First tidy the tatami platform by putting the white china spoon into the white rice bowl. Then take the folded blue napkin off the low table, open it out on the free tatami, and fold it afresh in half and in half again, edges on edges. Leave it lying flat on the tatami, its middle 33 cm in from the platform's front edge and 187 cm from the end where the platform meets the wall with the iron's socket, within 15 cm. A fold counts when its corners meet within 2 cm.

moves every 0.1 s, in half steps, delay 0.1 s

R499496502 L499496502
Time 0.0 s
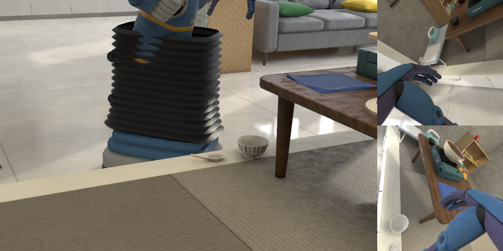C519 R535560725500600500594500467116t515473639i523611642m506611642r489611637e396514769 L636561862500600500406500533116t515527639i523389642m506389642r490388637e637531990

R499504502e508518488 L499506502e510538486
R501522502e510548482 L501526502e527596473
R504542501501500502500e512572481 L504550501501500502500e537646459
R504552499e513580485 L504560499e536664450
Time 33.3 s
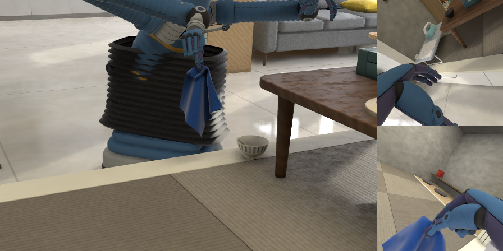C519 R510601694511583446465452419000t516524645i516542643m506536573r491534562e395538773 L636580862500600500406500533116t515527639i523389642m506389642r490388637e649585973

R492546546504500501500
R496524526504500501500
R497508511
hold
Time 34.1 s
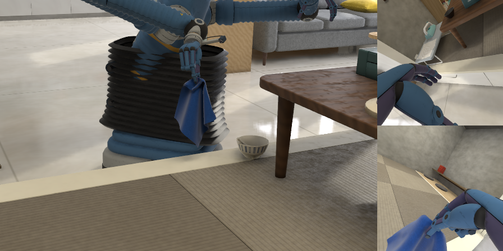C519 R508612704511585449465455418000t516524645i516542643m506536573r491534562e395539773 L636580862500600500406500533116t515527639i523389642m506389642r490388637e649585973

R499496502
R501496502
hold
hold
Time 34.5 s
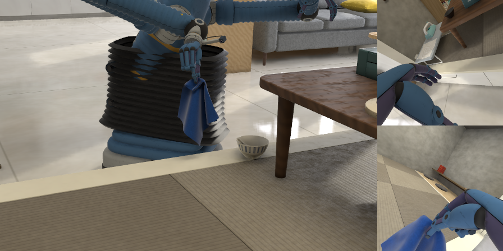C519 R508613704511585449465455418000t516524645i516542643m506536573r491534562e395539773 L636580862500600500406500533116t515527639i523389642m506389642r490388637e649585973

R499496502
hold
hold
hold
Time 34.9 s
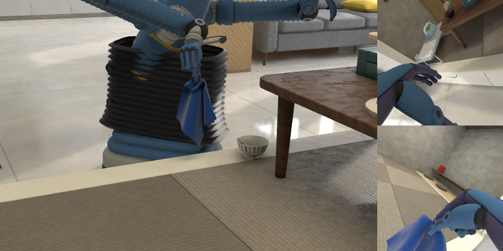C519 R508613705511585449465455418000t516524645i516542643m506536573r491534562e395539773 L636580862500600500406500533116t515527639i523389642m506389642r490388637e649585973

hold
hold
hold
hold
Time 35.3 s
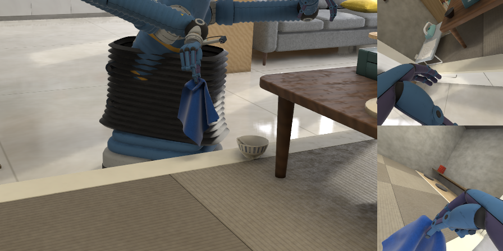C519 R508613705511585449465455418000t516524645i516542643m506536573r491534562e395539773 L636580862500600500406500533116t515527639i523389642m506389642r490388637e649585973

hold
hold
hold
hold
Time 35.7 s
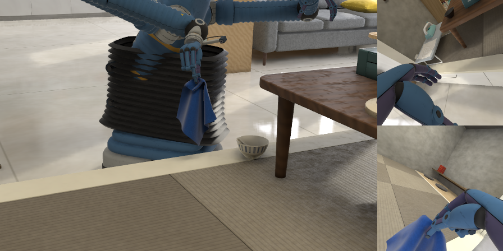C519 R508613705511585449465455418000t516524645i516542643m506536573r491534562e395539773 L636580862500600500406500533116t515527639i523389642m506389642r490388637e649585973

hold
hold
hold
hold
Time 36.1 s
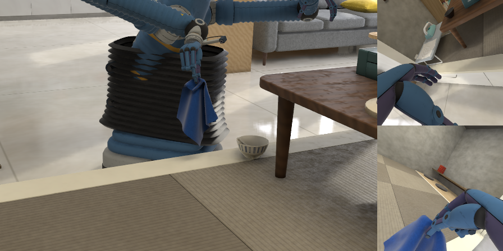C519 R508613705511585449465455418000t516524645i516542643m506536573r491534562e395539773 L636580862500600500406500533116t515527639i523389642m506389642r490388637e649585973

hold
hold
hold
hold
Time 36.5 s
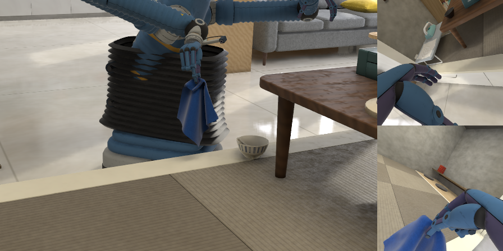C519 R508613705511585449465455418000t516524645i516542643m506536573r491534562e395539773 L636580862500600500406500533116t515527639i523389642m506389642r490388637e649585973

hold
hold
hold
hold
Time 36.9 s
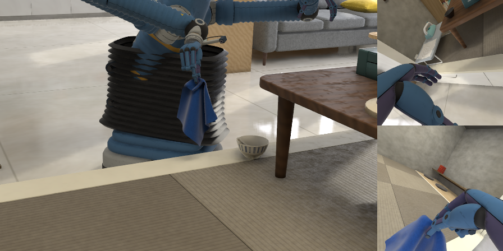C519 R508613705511585449465455418000t516524645i516542643m506536573r491534562e395539773 L636580862500600500406500533116t515527639i523389642m506389642r490388637e649585973

hold
hold
hold
hold
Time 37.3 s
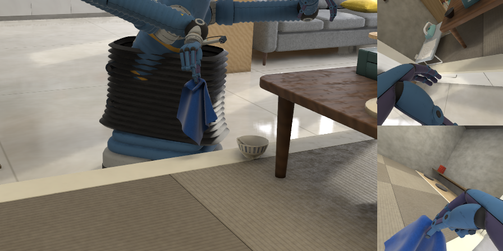C519 R508613705511585449465455418000t516524645i516542643m506536573r491534562e395539773 L636580862500600500406500533116t515527639i523389642m506389642r490388637e649585973

hold
R495504496
R491516489
R485536474
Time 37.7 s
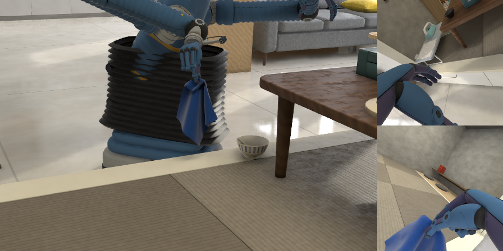C519 R508613704511585449465455418000t516524645i516542643m506536573r491534562e395539773 L636580862500600500406500533116t515527639i523389642m506389642r490388637e649585973

R479552465
R477560458502500501500
R478558456506500502500
R477556451510500503500
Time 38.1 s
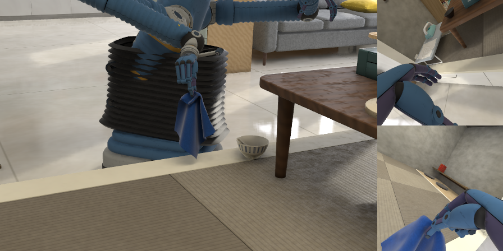C519 R505624697511585449465455418000t516524645i516542643m506536573r491534562e396541771 L636580862500600500406500533116t515527639i523389642m506389642r490388637e649585973

R478554449512500502500
R478552447514500502500
R478550447514500502500
R479552446516500503500
